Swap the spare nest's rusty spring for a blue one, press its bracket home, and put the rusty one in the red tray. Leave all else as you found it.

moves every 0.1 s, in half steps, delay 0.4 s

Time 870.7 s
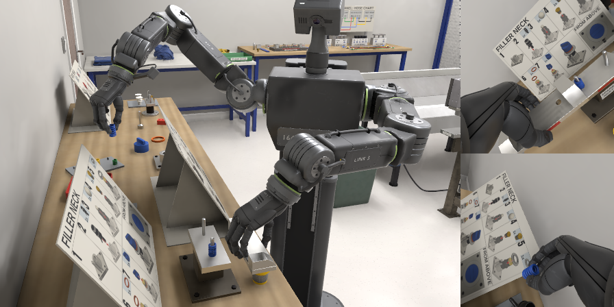C522 R430577475499600501438500422007t512527604i521550606m505544605r491536547l482535542e457524568 L512610405499600500596501529040t512487604i517435605m503434605r490434602l477439591e596572451

R605508413t502511497i498490496m500498499e492510393
R608520420499494498500e492518393
R608540439497494497500e498520401
R606562459497494499500e499524411
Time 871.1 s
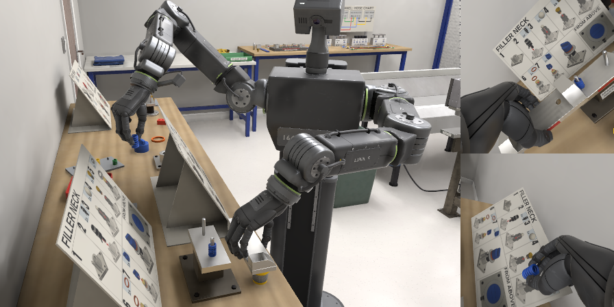C522 R446578461499600501439500420007t512527604i521550606m505544605r491536547l482535542e456520553 L512610404499600500596501529040t512487604i517435605m503434605r490434602l477439591e596571451

R599584485497494499500e494532422
R590598503e494536428 Lt502477495i500513498
R574608512499496498500e490544434
R562608514499496498500e490550436
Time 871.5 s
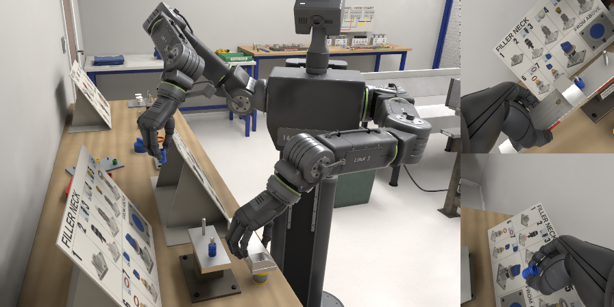C522 R466581445499600501442500419007t512526604i521549605m505544605r491536547l482535542e456522535 L512610404499600500596501529040t512487604i517435605m503434605r490434602l477439591e596572451

R540594512
R524572509
R510542505t503512496m500499499
Rt503509498i498493498
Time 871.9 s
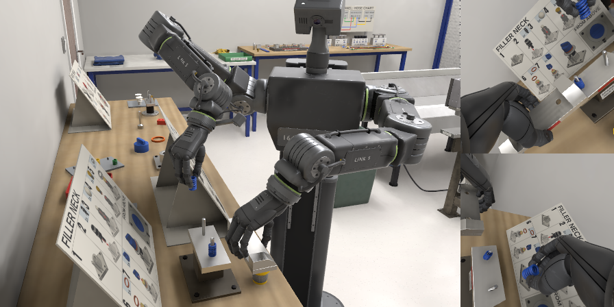C522 R480595442499600501444500417007t512526604i521549605m505544605r491536547l482535542e455527522 L512610405499600500596501529040t513487604i517435605m503434605r490434602l477439591e596572451

hold
Rt502508498m500499500
Ri498492497
hold
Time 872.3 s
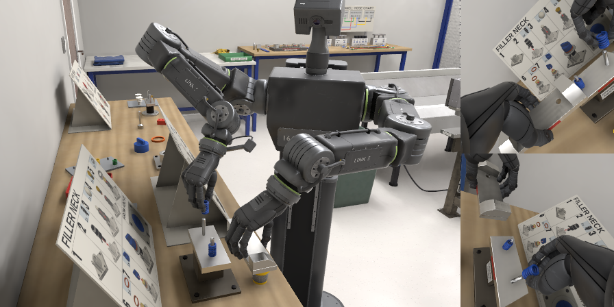C522 R487611444500600501445500417007t512526604i521549605m505544605r491536547l482535542e454533514 L511610404499600500596500529040t513487605i517435605m503434605r490434602l477439591e596572451

R501504502498498501500
R497510503
R498514505
R499516504 Lt500477495m501507498r499503500
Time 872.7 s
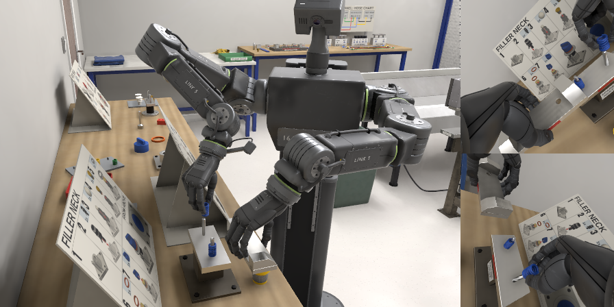C522 R487612444500600500445500417008t513526604i521550606m505544605r491536547l482535542e454533514 L512610405499600500596501529040t513487605i517435605m503434605r490434602l477439591e596572451

R503520503
R503526501
R503538501
R503546501
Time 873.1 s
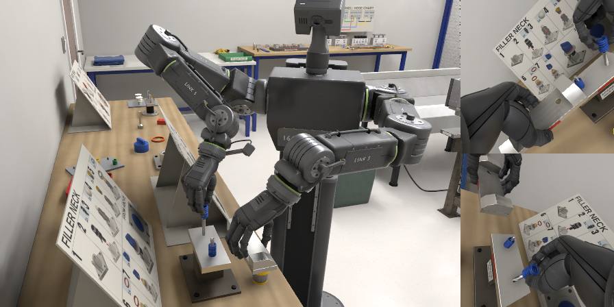C522 R486614444500600500446500416008t513526604i521550606m505544605r491536547l482535542e454534514 L512610405499600500596501529040t513487605i517435605m503434605r490434602l477439591e596572451

R503544503
R503534503
R503520503
hold
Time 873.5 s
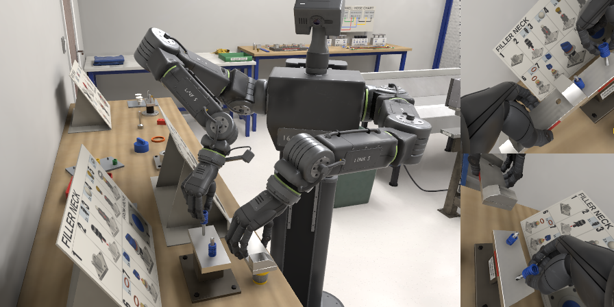C522 R486618444500600500446500416008t513526604i521550606m505544605r491536547l482535542e453536512 L512610404499600500596501529040t513487605i517435605m504434605r489434602l477439591e596572451

hold
hold
Rt501506499i498494498
R503500501t500502500i499498500m500499500
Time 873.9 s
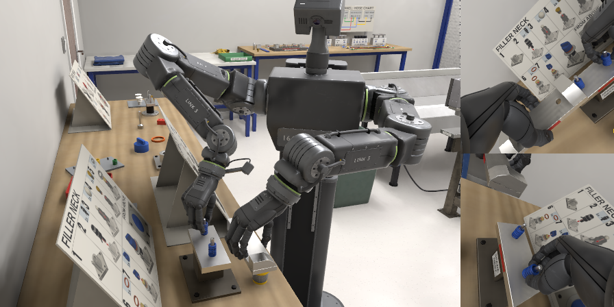C522 R486625444500600500446500416008t513526604i521550606m505544605r491536547l482535542e454539509 L511610404499600500596501529040t513487605i517435605m504434605r489434602l477439591e596572451

Rt500499500i500501500m500501500 Lt499476495i501513498r501503499
Rm500502500
Rt500498500i500502500m500503500
Rt500498500i500502500m500503500
